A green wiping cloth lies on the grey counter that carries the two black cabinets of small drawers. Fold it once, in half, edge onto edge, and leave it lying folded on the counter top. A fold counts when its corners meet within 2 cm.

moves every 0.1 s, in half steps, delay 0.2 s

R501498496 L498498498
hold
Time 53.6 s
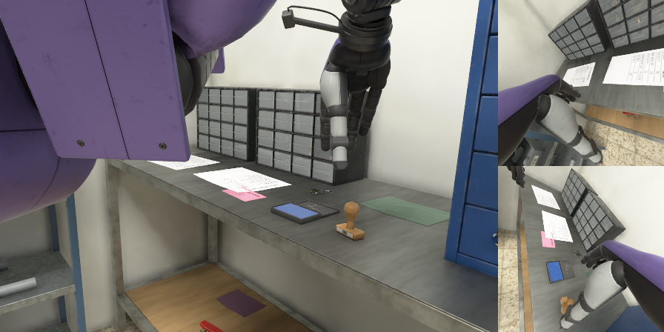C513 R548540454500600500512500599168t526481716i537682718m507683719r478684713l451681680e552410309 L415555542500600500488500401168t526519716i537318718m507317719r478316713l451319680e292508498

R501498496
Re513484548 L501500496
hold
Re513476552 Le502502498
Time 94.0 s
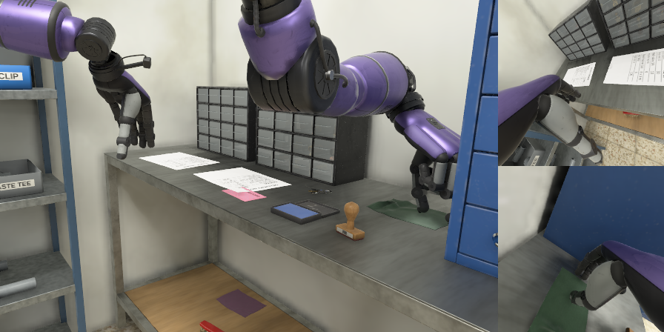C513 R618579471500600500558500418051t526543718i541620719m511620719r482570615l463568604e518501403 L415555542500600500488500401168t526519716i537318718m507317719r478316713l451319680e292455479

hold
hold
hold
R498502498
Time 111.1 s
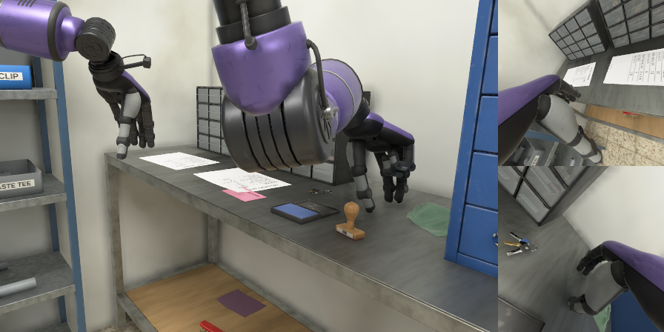C513 R590580494519597482578496562086t525527717i541640719m511640719r483572605l463571595e510517367 L415555542500600500488500401168t526519716i537318718m507317719r478316713l451319680e292455479

R499504496500500500500r500500504l501499503
R501494496t502505500i500496500m500495500
R501488496t502513499i500492500m499491499r500500499l500500499
R509476493502502500500t501521497i500489499m499489498r500501495l500501496
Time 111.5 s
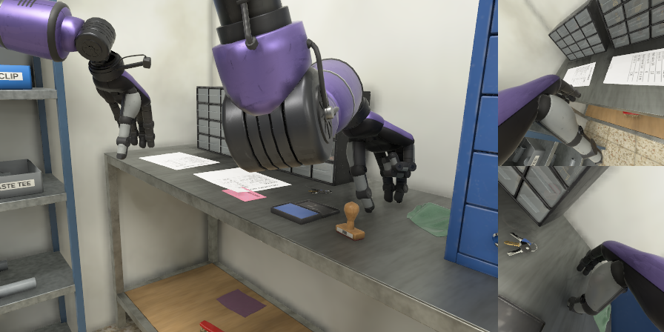C513 R590579494519597482578497563087t526526717i541639719m511639719r483571611l463569600e510517367 L415555542500600500488500401168t526519716i537318718m507317719r478316713l451319680e292455479

R516466488504504503500t501520497i500489499m500489498l501501496
R526462486505506505500t499498502i501496501m500497502r500499507l501499506
R520476489505504505500t499499503i501492501m500492502
Rt499496502i500492501m500491502l500499506
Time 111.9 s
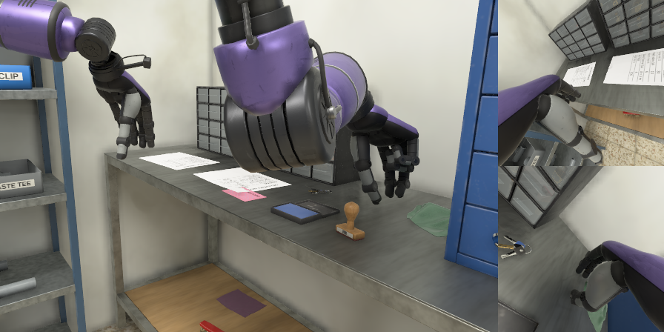C513 R593573493517597484579496561054t527546716i541626719m511627718r483571609l463569598e511516366 L415555542500600500488500401168t526519716i537318718m507317719r478316713l451319680e292455479

Rt500503500i500495500m500495500
Rt500503499i500498499m500499499
R498496498500500500500t499500500i500499500m500499500
R507492493502502502500t500502500i500498500m500498500 L499496496
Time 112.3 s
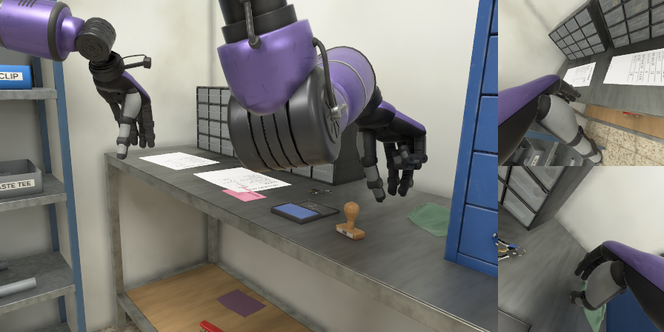C513 R594573492516598485580497560049t527544717i542620719m511620719r483571615l463568604e512516366 L415555542500600500488500401168t526519716i537318718m507317719r478316713l451319680e292455479

R516486488505504505500t501507499i499496500m500495499r500500496l501501497
R529480484509506507500t500500501i500499500m500499500r500500499l501500499
R542476478511510510500t500499500r500500501l500500501
R550480475513512510500r500500503
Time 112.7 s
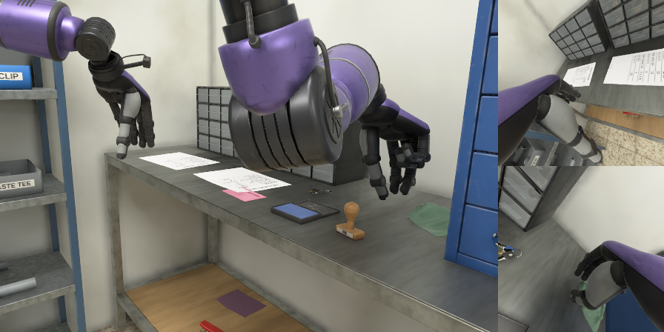C513 R596571491513598487581497559042t527548717i541616719m511616719r483571613l463569602e512516365 L415555542500600500488500401168t526519716i537318718m507317719r478316713l451319680e292455479

R552486473512512512500i500501500m500501500l500500501
R546494474511512510500
R539494479509510507500
R529498484508508503500
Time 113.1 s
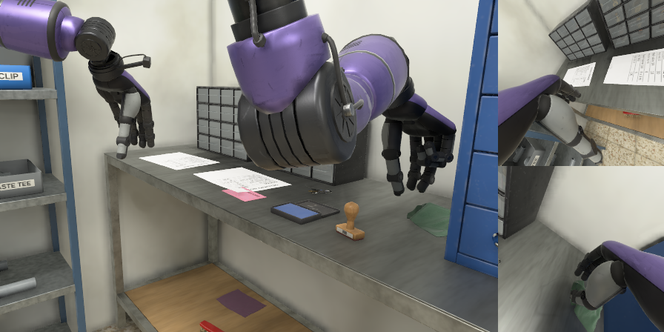C513 R607568487503600496586500551046t526546717i541618719m511618719r483571616l463569604e516515363 L415555542500600500488500401168t526519716i537318718m507317719r478316713l451319680e292455480

R522498487506506501500
R512500490502504500500
hold
hold
